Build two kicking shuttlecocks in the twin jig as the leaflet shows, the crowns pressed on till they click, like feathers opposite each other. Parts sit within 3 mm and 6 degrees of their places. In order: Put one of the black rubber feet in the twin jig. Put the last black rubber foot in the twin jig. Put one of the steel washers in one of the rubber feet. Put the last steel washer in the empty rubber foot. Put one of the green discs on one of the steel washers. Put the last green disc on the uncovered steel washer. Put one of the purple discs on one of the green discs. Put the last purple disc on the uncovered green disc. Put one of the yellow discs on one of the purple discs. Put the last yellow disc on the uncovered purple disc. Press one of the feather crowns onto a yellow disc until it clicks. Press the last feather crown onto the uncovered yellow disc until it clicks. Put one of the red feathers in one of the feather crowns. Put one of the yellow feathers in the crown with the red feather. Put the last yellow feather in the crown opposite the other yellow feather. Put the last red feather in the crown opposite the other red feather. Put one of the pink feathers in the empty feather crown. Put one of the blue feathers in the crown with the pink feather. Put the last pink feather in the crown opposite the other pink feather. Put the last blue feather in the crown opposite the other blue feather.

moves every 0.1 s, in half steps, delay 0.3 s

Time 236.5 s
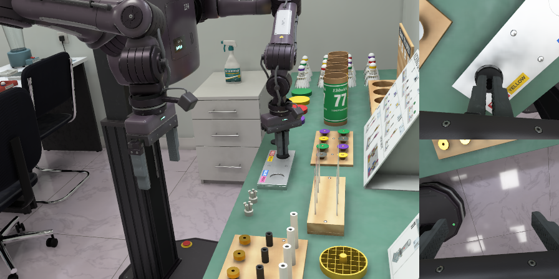C523 R466598451500600500460500409110e402513483 L540648564500600500406500466007e557546628

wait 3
L498496501
L500494500
hold
L501500502
L500504500
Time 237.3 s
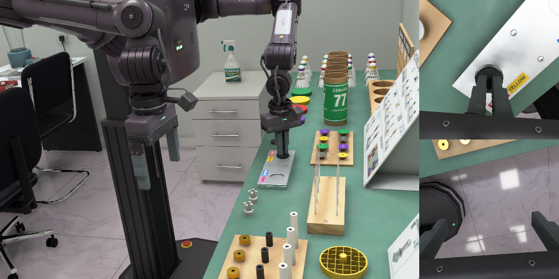C523 R466598451500600500460500409110e402513483 L540647564500600500406500466007e557546628

L498508501
L498506501
hold
hold
L500498503500500500514
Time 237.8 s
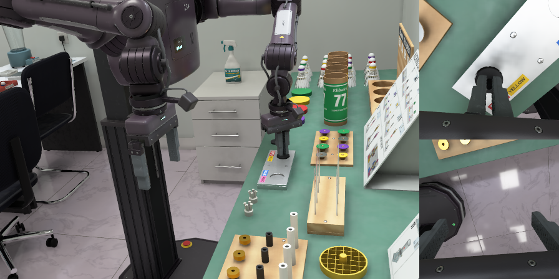C523 R466598451500600500460500409110e402513483 L541648563500600500406500466007e557546628

L500498503500500500510
hold
hold
L500498503
L498478504
L497452510498500501509
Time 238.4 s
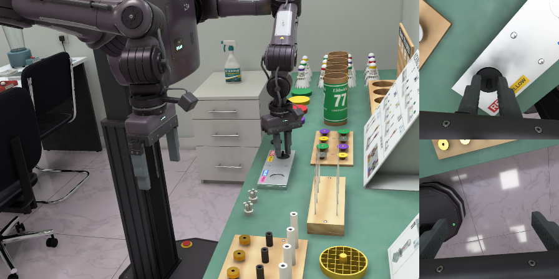C523 R466598451500600500460500409110e402513483 L541648563500600500406500466021e557546627

L496448540498502501500
L496460577500508500500
L497476598500510500500e507476586
L498490607500512500500e501478590
L498500604500512500500e494492595
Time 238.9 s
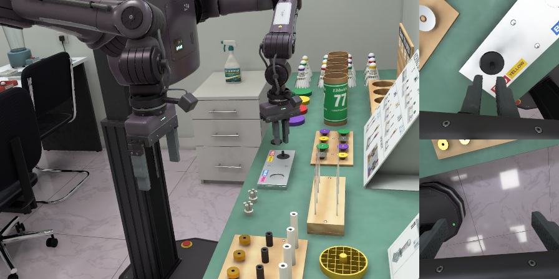C523 R466599450500600501460500409110e402513483 L540639569500600500405500468022e558542633

L497506598500510500500e488500590
L497520571500508500500
L497536537
L498534514
L499520506
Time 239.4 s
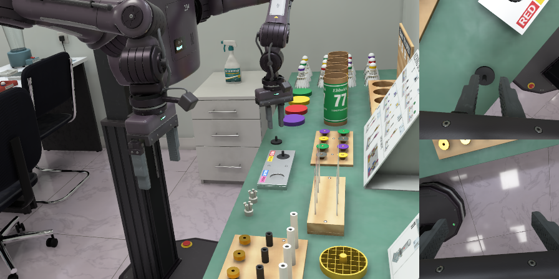C523 R466598451500600500460500409110e402513483 L540638597500600499403500478026e557538660

hold
hold
hold
L503512505
L506526505
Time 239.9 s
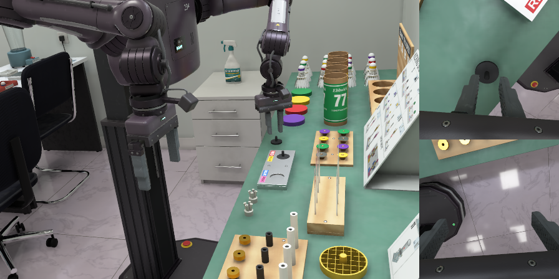C523 R466598450500600500460500409110e402513483 L539645599500600500402500479026e557541663

L503528505
L500520503
L497514502
L500508503500500500500
L500504503
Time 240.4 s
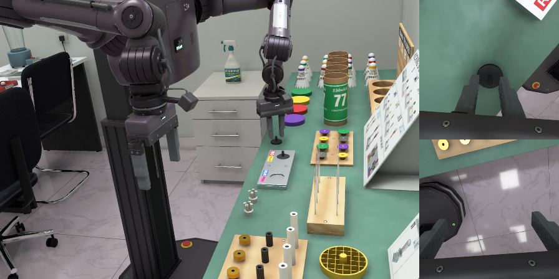C523 R466598451500600500460500409110e402513483 L541650600500600500402500479026e557544663

hold
hold
L500498503500500500474
hold
hold
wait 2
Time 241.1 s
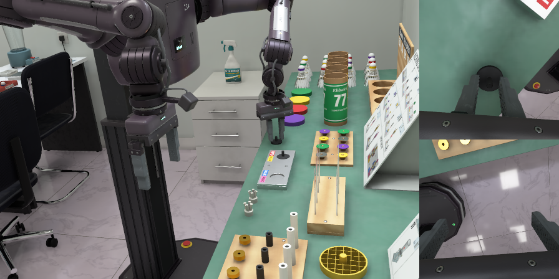C523 R466598451500600500460500409110e402513483 L540651600500600500402500479026e557545663

hold
L500494500
L499472498
L499448491
L493448463500498500500e508470463
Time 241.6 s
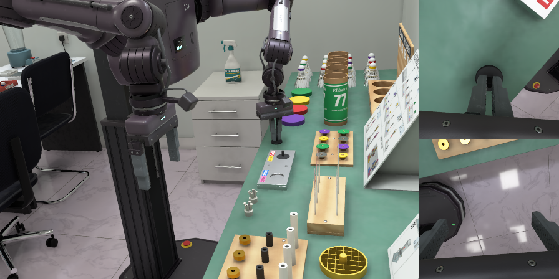C523 R466598451500600500460500409110e402513483 L540651600500600500402500479007e557545663

L489460429500496500500
L489478409500494500500
L489492402500494500500
L486496397500494500500
L483494397500494500500e490504394
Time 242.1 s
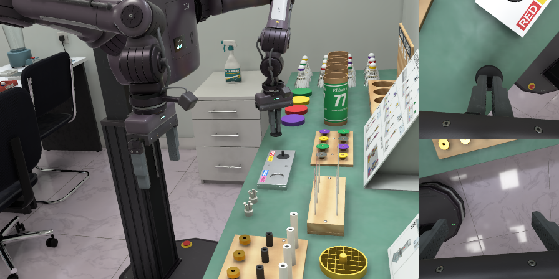C523 R466598451500600500460500409110e402513483 L539641591500600500403500477007e558540655

L481492398499494498500
L484492398499494498500
Re507502495 L485492400498494501500e466486401
L486490402498496501500e460478406
L489498405499496498500e456500411
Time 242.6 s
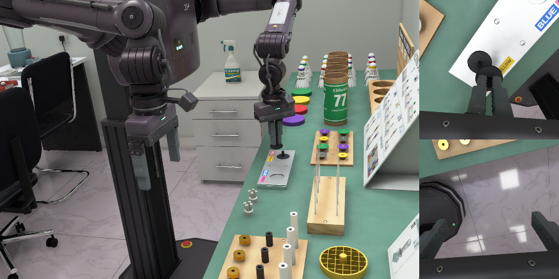C523 R466598451500600500460500409110e402513483 L535639562500600501404500471007e557542627

L490514417499494498500e453520420
L494530450e466526448
L497538485e482524478
L500530503
L501516504
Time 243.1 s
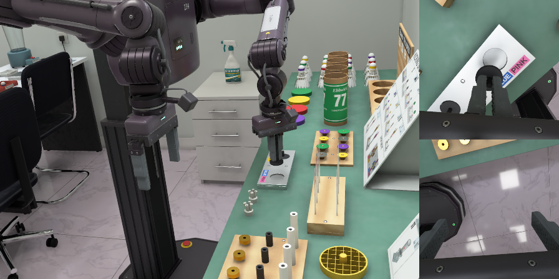C523 R466598450500600500460500409110e402512483 L532639535500600501406500466007e545541602

L498506504
hold
hold
hold
hold
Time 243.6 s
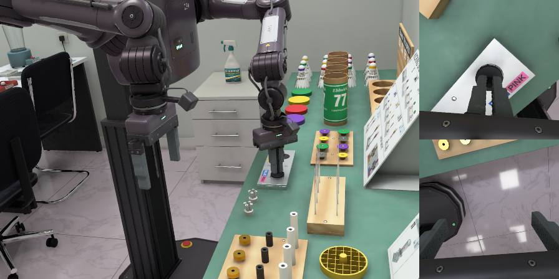C523 R466598451500600500460500409110e402512483 L532646533500600500406500466007e543545599

L497500507
L496502505
L497504502
L500504500
L501506502
